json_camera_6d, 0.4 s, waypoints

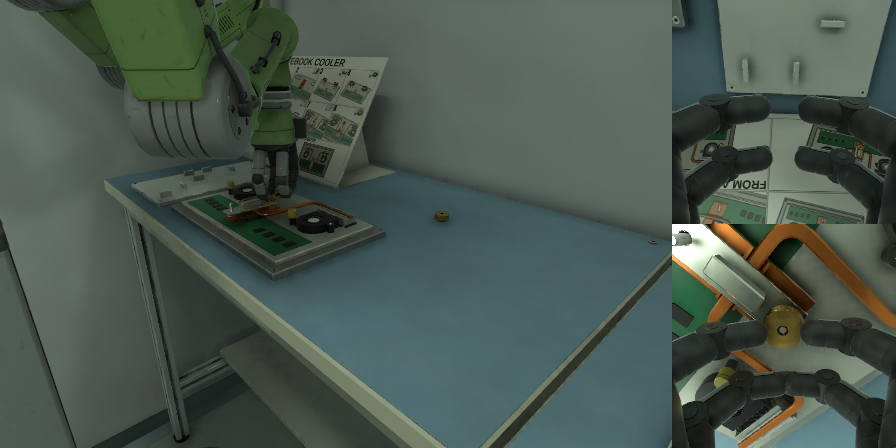R -99 -46 747, 2 95 32, 12 -32 94, 18, tips 18 -17 131, 18 17 130, -18 5 129, -18 -5 129. L -183 -231 1016, 1 92 39, -66 -28 69, 15, tips 18 15 130, 18 -16 131, -18 -15 130, -18 15 130. Base. Camera 283, -1 -92 -39
{"right": {"position": [-0.099, -0.046, 0.747], "rotation": [-0.993, -0.022, 0.118, 0.119, -0.321, 0.940], "gripper": 0.018, "thumb": [0.018, -0.017, 0.131], "index": [0.018, 0.017, 0.130], "middle": [-0.018, 0.005, 0.129], "ring": [-0.018, -0.005, 0.129]}, "left": {"position": [-0.183, -0.231, 1.016], "rotation": [-0.748, 0.267, -0.608, -0.664, -0.283, 0.692], "gripper": 0.015, "thumb": [0.018, 0.015, 0.130], "index": [0.018, -0.016, 0.131], "middle": [-0.018, -0.015, 0.130], "ring": [-0.018, 0.015, 0.130]}, "base": [0.000, 0.000, 0.000]}

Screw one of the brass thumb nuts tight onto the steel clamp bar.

{"right": {"position": [-0.103, -0.041, 0.738], "rotation": [-0.806, -0.165, 0.568, 0.592, -0.226, 0.774], "gripper": 0.003, "thumb": [0.018, -0.013, 0.129], "index": [0.019, 0.011, 0.127], "middle": [-0.018, -0.001, 0.126], "ring": [-0.018, 0.001, 0.126]}, "left": {"position": [-0.183, -0.231, 1.016], "rotation": [-0.748, 0.266, -0.608, -0.664, -0.283, 0.692], "gripper": 0.015, "thumb": [0.018, 0.015, 0.130], "index": [0.018, -0.016, 0.131], "middle": [-0.018, -0.015, 0.130], "ring": [-0.018, 0.015, 0.130]}, "base": [0.000, 0.000, 0.000]}
